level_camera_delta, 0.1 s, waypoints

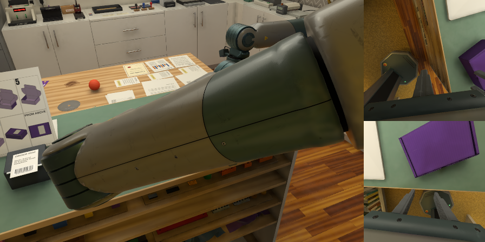R 142 506 782, -8 99 -11, 97 11 24, 64. L 119 511 578, 8 99 15, -24 -13 96, 0. Base. Camera 662, -2 55 84, 100 3 0

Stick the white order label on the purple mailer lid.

R499507515499500500500 L499504515498499500501 B498503502
